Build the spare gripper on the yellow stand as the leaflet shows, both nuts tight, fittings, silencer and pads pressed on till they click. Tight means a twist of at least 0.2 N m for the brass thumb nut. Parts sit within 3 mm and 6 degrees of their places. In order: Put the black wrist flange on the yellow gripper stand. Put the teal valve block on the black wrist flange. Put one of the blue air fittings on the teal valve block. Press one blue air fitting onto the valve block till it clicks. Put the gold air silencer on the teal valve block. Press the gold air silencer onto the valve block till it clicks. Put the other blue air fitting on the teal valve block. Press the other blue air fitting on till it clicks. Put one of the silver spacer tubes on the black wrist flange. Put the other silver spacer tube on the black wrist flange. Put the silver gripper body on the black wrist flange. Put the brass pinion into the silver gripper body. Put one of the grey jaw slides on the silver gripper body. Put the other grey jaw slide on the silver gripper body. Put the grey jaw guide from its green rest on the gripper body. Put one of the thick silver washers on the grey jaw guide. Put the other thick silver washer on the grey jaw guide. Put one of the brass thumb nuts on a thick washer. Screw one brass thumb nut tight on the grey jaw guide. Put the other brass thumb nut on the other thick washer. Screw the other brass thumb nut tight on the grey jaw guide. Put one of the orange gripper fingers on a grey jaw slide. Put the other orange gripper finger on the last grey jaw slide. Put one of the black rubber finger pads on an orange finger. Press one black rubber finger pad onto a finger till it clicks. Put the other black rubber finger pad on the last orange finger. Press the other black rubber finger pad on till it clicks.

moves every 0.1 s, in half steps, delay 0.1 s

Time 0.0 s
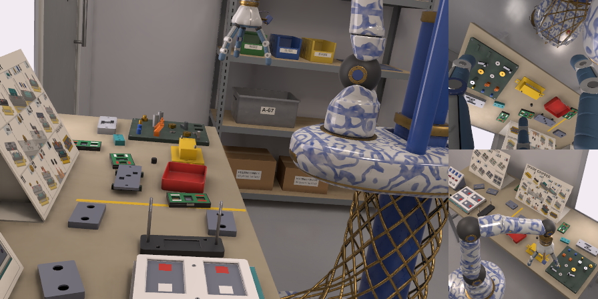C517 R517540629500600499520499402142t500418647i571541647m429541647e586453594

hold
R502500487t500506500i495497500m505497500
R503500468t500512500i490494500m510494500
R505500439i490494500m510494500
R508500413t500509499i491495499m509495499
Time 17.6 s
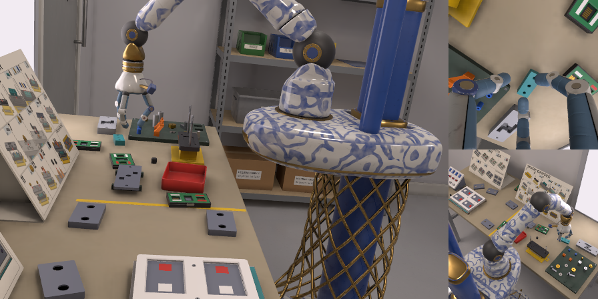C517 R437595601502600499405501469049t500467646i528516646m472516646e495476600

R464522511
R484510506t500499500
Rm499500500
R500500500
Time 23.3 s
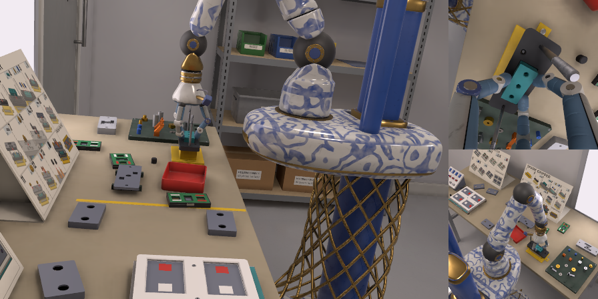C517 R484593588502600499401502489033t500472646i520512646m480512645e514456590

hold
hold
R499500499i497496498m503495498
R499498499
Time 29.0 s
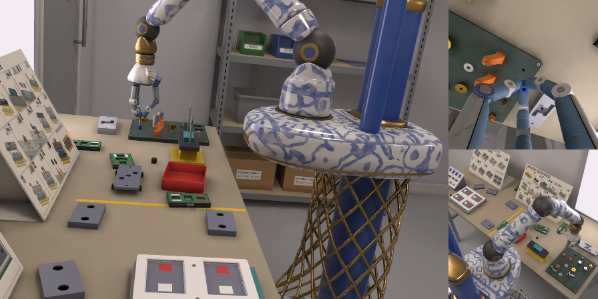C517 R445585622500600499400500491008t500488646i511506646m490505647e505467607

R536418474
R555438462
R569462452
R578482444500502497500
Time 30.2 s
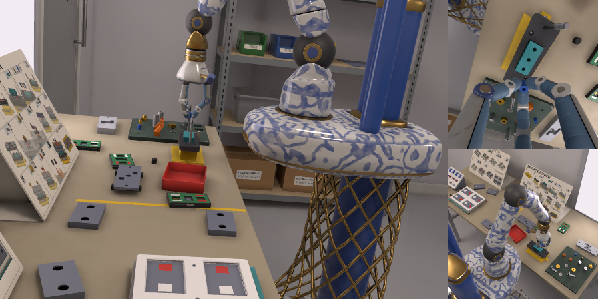C517 R485583594500600499400500493008t500488646i511506646m490505647e526449592

R503522497
hold
hold
hold
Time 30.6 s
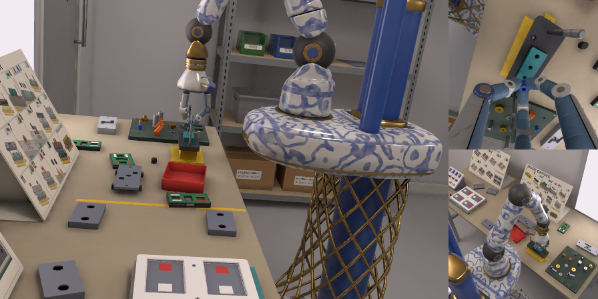C517 R485585594501600499400501493008t500488646i511506646m490505647e523451593

hold
R500500500
R500504500
R500508500501500501500
R499510499
R500510497
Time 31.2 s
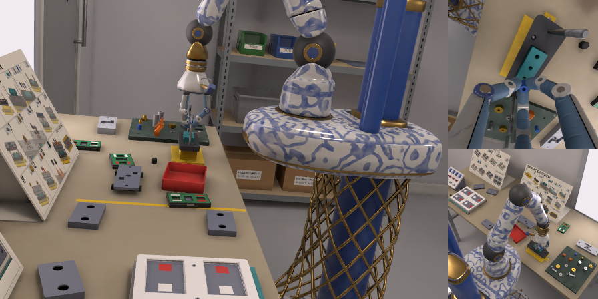C517 R485587594500600500400500493008t500488646i511506646m490505647e522451592

R500510500
R500510500
R500508500i492495496m509496495
R500506500
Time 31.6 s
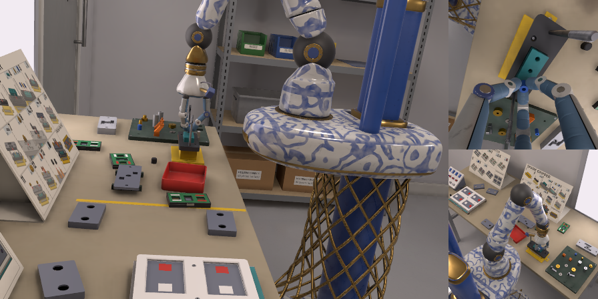C517 R485589594500600500400500493008t500488646i511506646m490506647e520453592

hold
hold
R500500500
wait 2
Rt500503499i496497498m505498498
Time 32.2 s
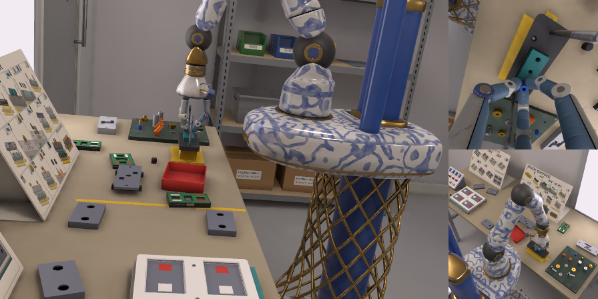C517 R485590594500600500400500493008t500488646i511506646m490506647e519453592

Rt500499500i499500500m501500500
Ri501501500m499500500
Rt500498500i501501500m499501500
Ri502501499m498501499
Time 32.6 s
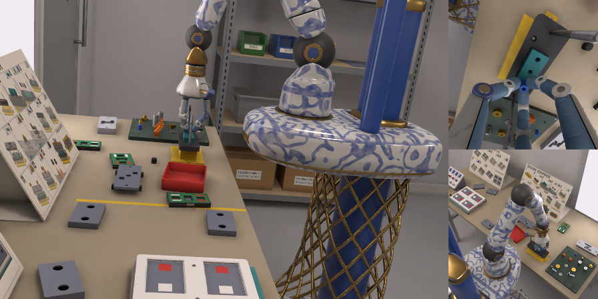C517 R485590594500600500400500493012t500486647i513507647m489507647e519453592

Rt500497500i502501500m498501500
Ri503502500m497502500
Ri501501500
Rt500499500m498501500
hold
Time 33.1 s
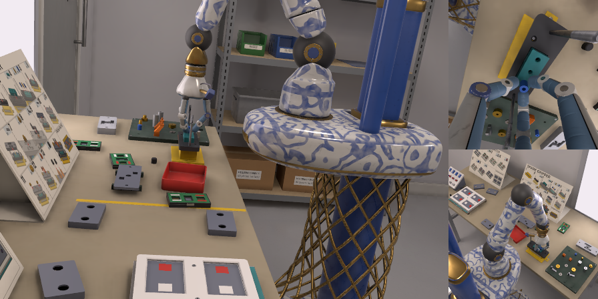C517 R485590594500600500400500493017t500484647i515508646m486508647e519453592

R500496500
R500488500
R500482500
R500480500
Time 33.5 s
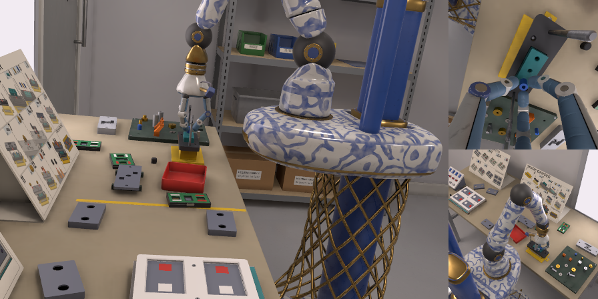C517 R485587594500600500400500493018t500483647i515508646m485508647e521452592

R499484499
hold
hold
Rt500503500i498499500m503498500
Rt500505500i496498500m505497500
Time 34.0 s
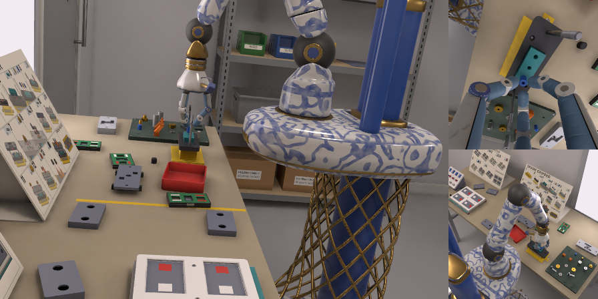C517 R485585594500600500400500493017t500484647i515508646m486508647e523451592

Rt500505500
Rt500505500i496498500m505497500
Rt500505500i496498500m505497500
Rt500505500i496498500m505497500
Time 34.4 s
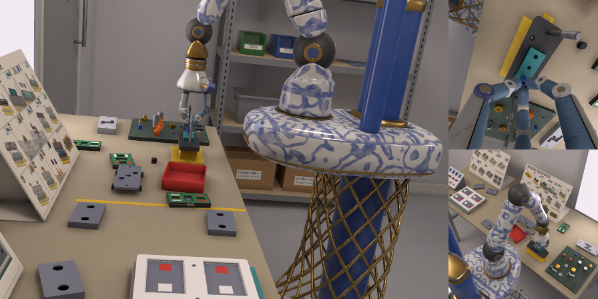C517 R485585594500600500400500493005t500490647i510506647m491505647e523451592

Rt500506500i496497500m505497499
Ri496497500
Ri495497500
R500504500t500506497i494497497m508495496
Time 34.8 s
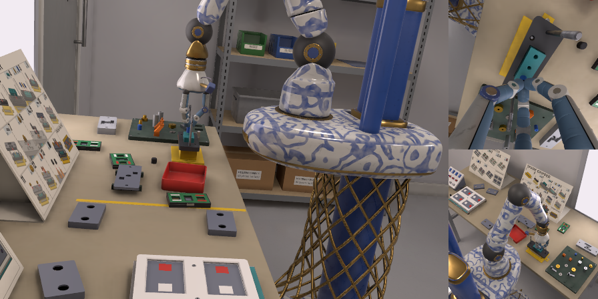C517 R485585594500600500400500493000t500493648i508505648m493504648e523451592

R500510500i495497497m507495497
R500514500t500505497m506496497
R500516500t500510495i489493493m512492493
R500520500t500522486i475485480m527484479
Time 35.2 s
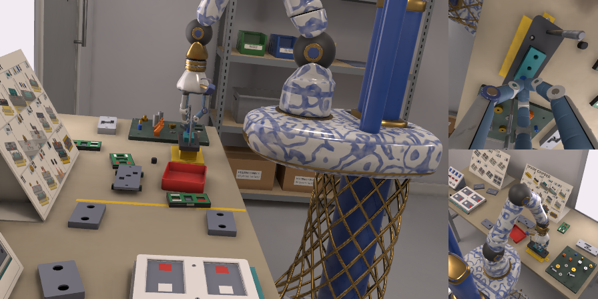C517 R485586594500600500400500493000t500494647i507504647m494504648e522451592

R500524500t500531477i464479465m537478463
Rt500532476i464479463m538477461
hold
hold
R501514499
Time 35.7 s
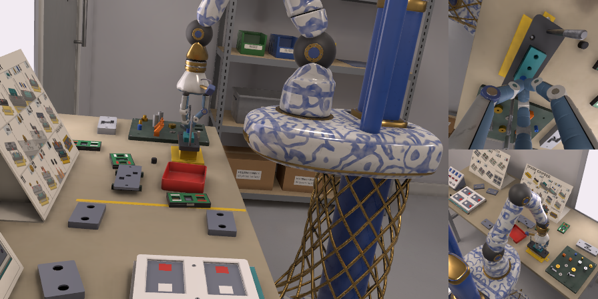C517 R485587594500600500400500493000t500495647i507504647m495504647e522451592

R501506499
R501502499
R501500499t500531476i464479464m537478462
Rt500523484i472484475m529482474
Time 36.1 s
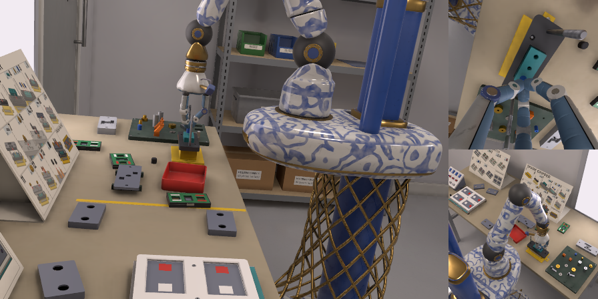C517 R485587594500600500400500493000t500494647i507504647m495504647e522451592

Rt500506494i490494491m510493491
Rt500493499i504502499m495502499
R500500500t500491500i506504500m493504500
Rt500493501
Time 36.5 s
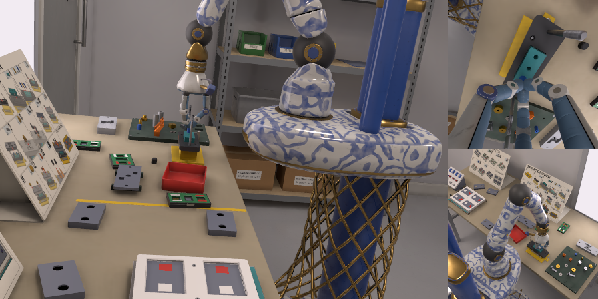C517 R485587594500600500400500493004t500489646i509505646m492505646e522451592

hold
Rm498501500
R500496500
R500480500
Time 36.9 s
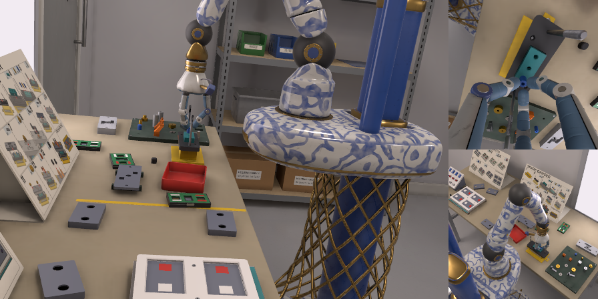C517 R485586594500600500400500493013t500486647i513507647m488507647e522451592

R498460504t500497500i502501500m498501500
R489436515500504500500t500496500i503501500m497502500
R477418528500510500500
R462432550500518497500m498501500
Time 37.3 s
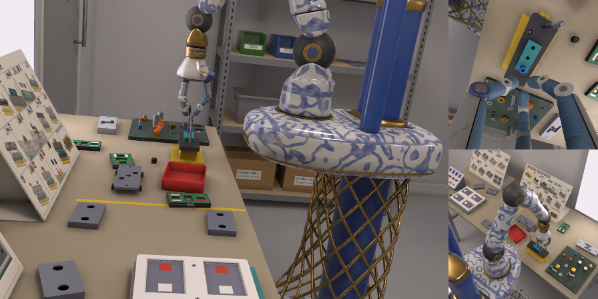C517 R482573597500600499400500497019t500482647i515508647m485509647e533446591

R445456571500522497500
R433478581500524500500
R433496584500526500500
R434508583501526501500
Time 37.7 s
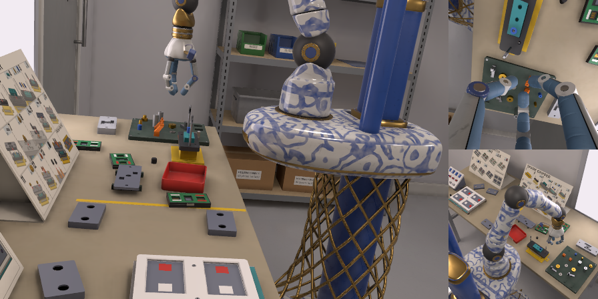C517 R467567616501600499402501517020t500482647i516509647m485509647e526450597

R434516583501524501500
R437530580501520501500
R440548575501514501500
R445564568501508501500
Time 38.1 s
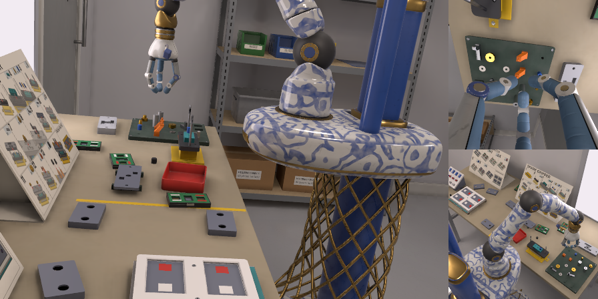C517 R455574631501600499405501530020t500482647i516509647m485509647e513460606

R450572561501504501500
R454578557
R457578551
R468562539
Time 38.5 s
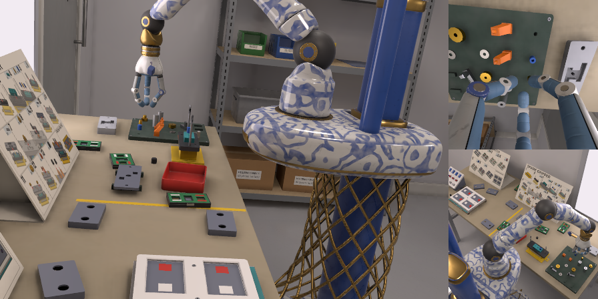C517 R444592644501600498405502531020t500482647i516509647m484509647e500476615

R480542526
R489522512
hold
hold
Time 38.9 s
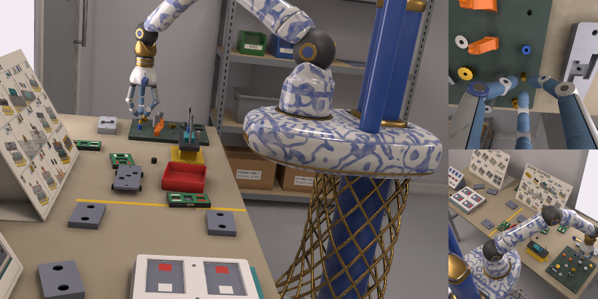C517 R442596647501600499405501531020t500482647i516509647m484509647e497482618

hold
R500512500
R501526499
R500532497
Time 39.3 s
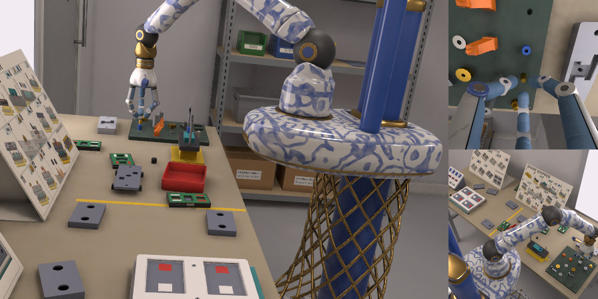C517 R442599647500600499405501531020t500482647i516509647m484509647e497483618

R499530499t500503500i497499500m502498500
R500520500t500505500i495498500m504497500
R500512500t500505500m504497500
Rt500505500i495497500m505498500
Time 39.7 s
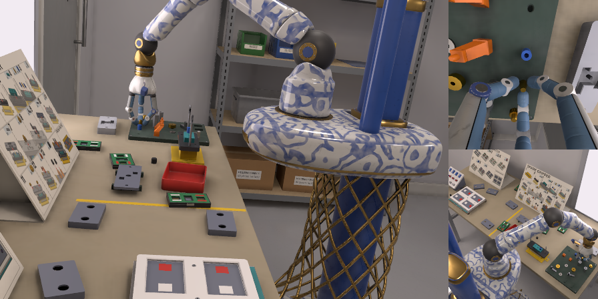C517 R442604647500600499405501531012t500486647i512507647m488507647e495486619

Rt500505500i495497500m505498500
Rt500501500i497498500m503499500
Rt500503498i495497497m505497497
R500498500t500506496i491495494m509495494e505498506
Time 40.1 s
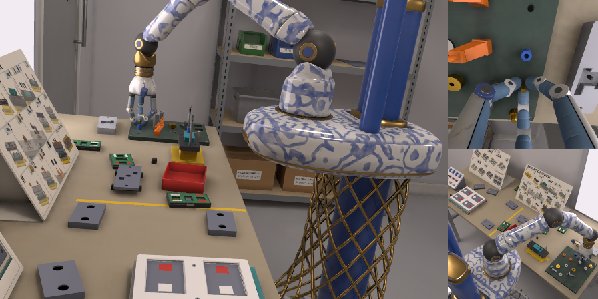C517 R442603647500600499405501531009t500487647i510506648m489506648e495486619

R501484501t500507496i491495494m509495494
R501462501m508495495
R501434499
R501412499
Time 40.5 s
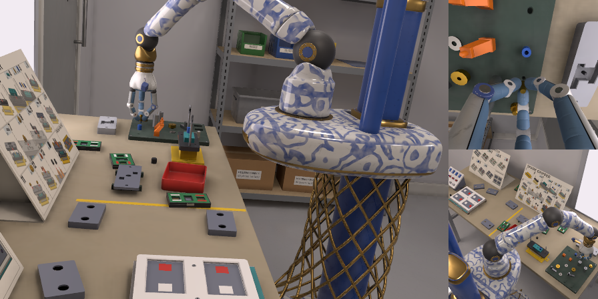C517 R442595647500600499405500531007t500488646i510506647m489506646e498481618

R506402495500498500500
R512402484500494500500
R526418463500488500500
R541436444499480499500
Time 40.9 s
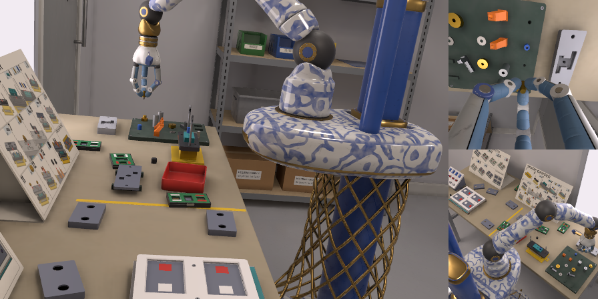C517 R445575643499600500404499527007t500488646i510506647m489506646e507468613

R552462429499474499500
R558484421499470499500
R561496419500470500500
R561500419500470500500
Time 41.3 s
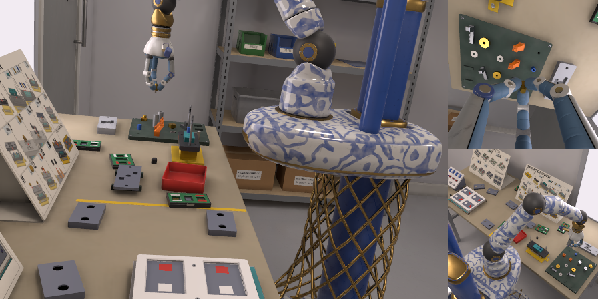C517 R457570626498600500400498506007t500488646i510506647m489506646e518456604

R561500416499468499500
R560500417499470499500
R561502419499470499500
R561502419499470499500
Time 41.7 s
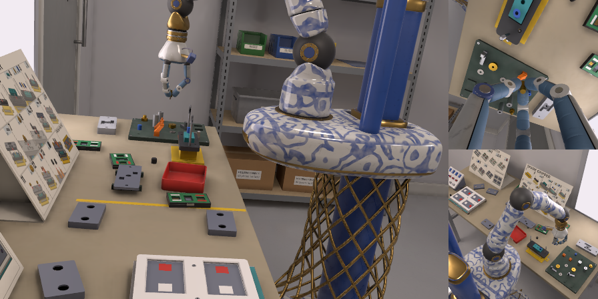C517 R471570608498600499402498482007t500488646i510506647m489506646e528449597

R558508418499470499500
R556520421499472499500
R546546437499476499500
R532566455500482500500
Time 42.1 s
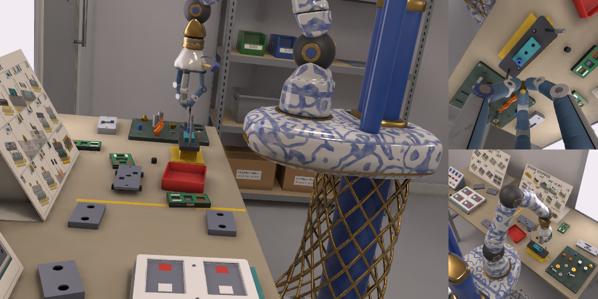C517 R483575591498600499408498462007t500488646i510506647m489506646e532447591

R517560474
R508544488497496500500
R503522497
R500506503
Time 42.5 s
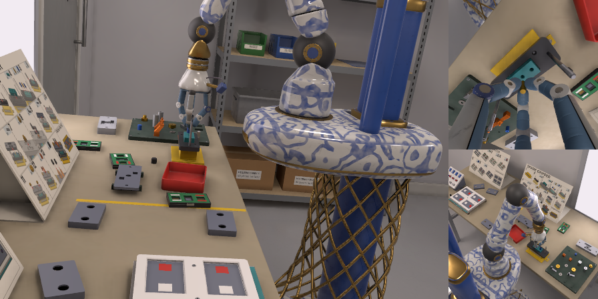C517 R486585588499600498409498458007t500488646i510506647m489506646e524450592

hold
hold
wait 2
R500506500501500499500
R499512499503502497500
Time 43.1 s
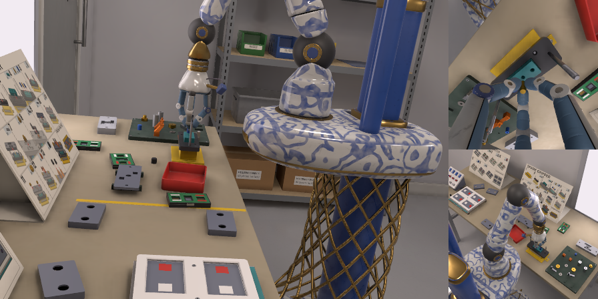C517 R486585588499600498409498458007t500488646i510506647m489506646e524450592

R499512499503502497500
R500510500503500497500
R501510501
R500510500
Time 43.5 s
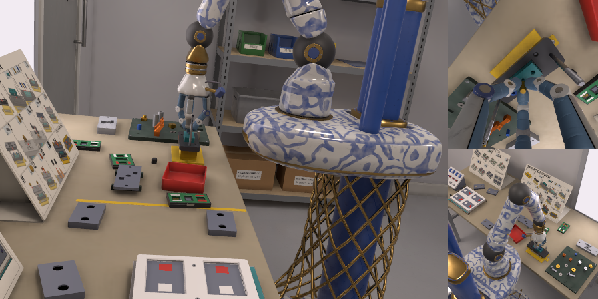C517 R486588588501600501409501458007t500488646i510506647m489506646e520452591

R501508499
R500506500
R500502500
Rm507494496
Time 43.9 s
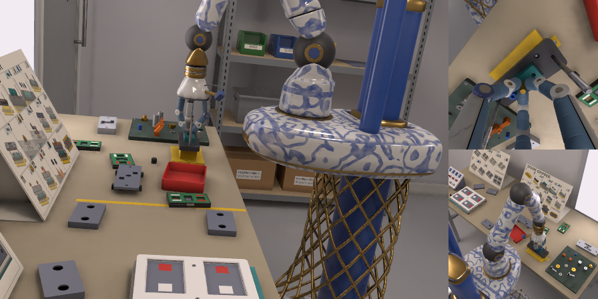C517 R486590588501600501409501458007t500488646i510506647m489506646e519453590

hold
hold
Rt500503499i496498498m504497498
Rt500501500i500500501m501500500
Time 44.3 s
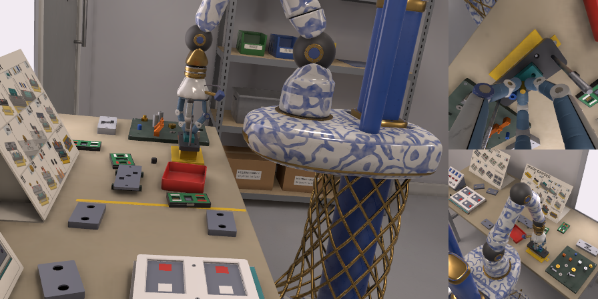C517 R486590588501600501409501458008t500488646i509506647m489505647e519453590

Rt500499500i501500500m499501500
Rt500499500i501501500
Rt500498499i502501499m498501499
Rt500497499i503501499m498501499
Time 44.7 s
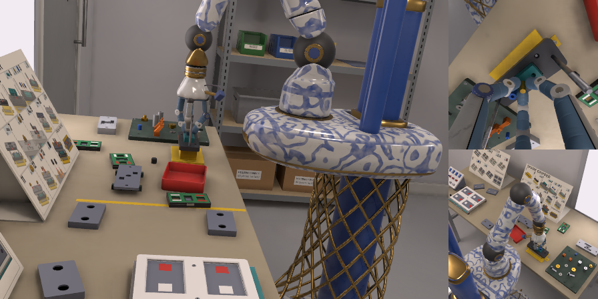C517 R486590588501600501409501458011t500486647i511507647m488506647e519453590

Rt500497500i503502500m497502500
Ri503502500
hold
Rt500499500
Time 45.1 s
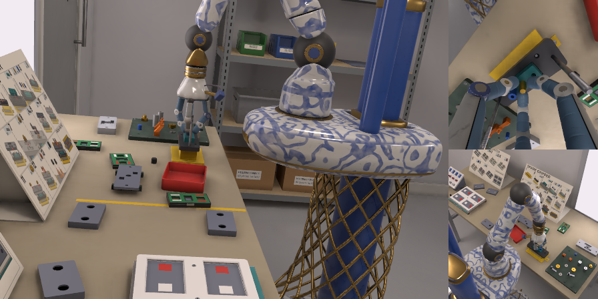C517 R486590588501600501409501458018t500483647i514509647m485508647e519453590

R500494500
R500484500
R501478501
R501476501499500501500
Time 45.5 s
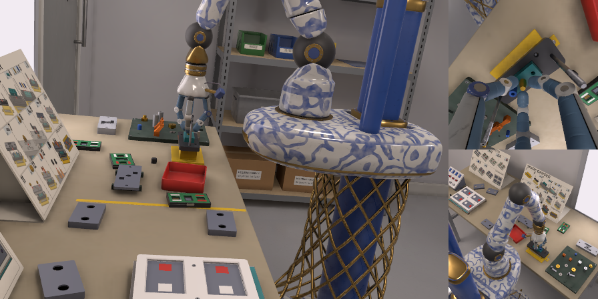C517 R486586588500600501409501458019t500483647i515509647m485508647e522451590

R500482500
hold
hold
Rt500503500i498499500m503499500
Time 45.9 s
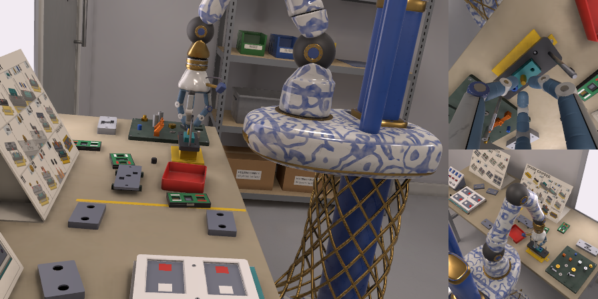C517 R486585588500600500409500458019t500483647i515509647m485508647e524450591

Rt500505500i496497500m504498500
Rt500505500m505498500
Rt500505500i496497500m505498500
Rt500505500i495498500m505498500
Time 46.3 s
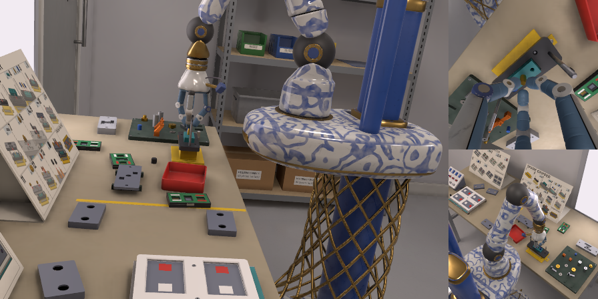C517 R486585588500600500409500458008t500489647i511506647m490506647e524450591

Rt500505500i495498500m505497500
Rt500505500i495498500m505497500
Rt500505500i495497500m505497500
Rt500505498i494496497m506496497
